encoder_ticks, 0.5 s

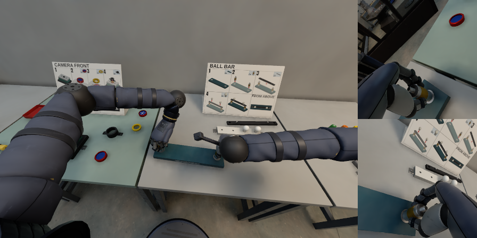R joints 87 37 -105 132 43 -94 115, 436 -122 65, 0 1 -100, 96 -29 0, 18, tips 14 30 124, 23 63 125, 6 62 125, -10 43 56, -22 42 51. L joints 90 24 -104 89 112 -106 -143, 439 138 66, 0 0 -100, 88 -47 0, 17, tips 16 -30 124, 25 -62 125, 6 -62 125, -10 -43 55, -22 -42 50. Torso joints 693. Camera 131 10 557, 70 10 -71, 14 -99 0
3033,2474,856,3548,2532,973,3358,18,14,30,124,23,63,125,6,62,125,-10,43,56,-22,42,51,3069,2322,865,3061,3326,847,426,17,16,-30,124,25,-62,125,6,-62,125,-10,-43,55,-22,-42,50,693

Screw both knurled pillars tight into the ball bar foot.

3030,2457,863,3537,2545,945,3383,3,17,50,118,22,53,122,5,52,121,-11,42,56,-21,41,51,3071,2319,861,3064,3317,841,409,2,18,-50,117,22,-51,122,6,-54,121,-10,-44,55,-22,-42,50,694
